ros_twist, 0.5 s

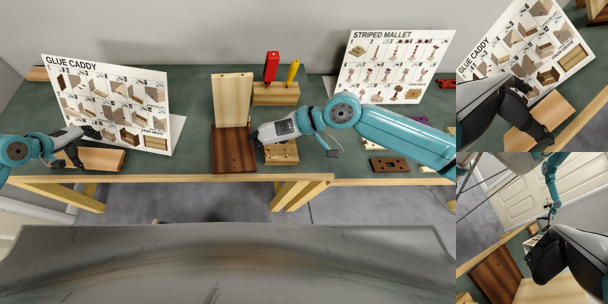R 383 -86 992, 29 26 -92, -23 95 19, 0, tips 21 44 80, 18 47 124, 6 44 75. L 397 442 915, 0 0 -100, -99 13 0, 96, tips 15 12 123, 21 -102 125, 4 -107 125. Base. Head 0 62. Camera 96 0 1475, 47 0 -88, 0 -100 0

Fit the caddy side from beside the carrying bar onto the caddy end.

right_twist: {linear: {x: -0.066, y: 0.039, z: 0.006}, angular: {x: -0.22, y: -0.23, z: 0.51}}
right_gripper: {position: 0.000}
right_thumb: {thumb_x: 0.000, thumb_y: 0.000, thumb_z: 0.000}
right_index: {index_x: 0.000, index_y: 0.000, index_z: 0.000}
right_middle: {middle_x: 0.000, middle_y: 0.000, middle_z: 0.000}
left_twist: {linear: {x: 0.027, y: 0.174, z: -0.050}, angular: {x: 0.00, y: -0.01, z: 0.06}}
left_gripper: {position: 0.096}
left_thumb: {thumb_x: 0.000, thumb_y: 0.000, thumb_z: 0.000}
left_index: {index_x: 0.000, index_y: 0.000, index_z: 0.000}
left_middle: {middle_x: 0.000, middle_y: 0.000, middle_z: 0.000}
cmd_vel: {linear: {x: 0.000, y: 0.000}, angular: {z: 0.000}}
head: {pan: 0.00, tilt: 0.00}
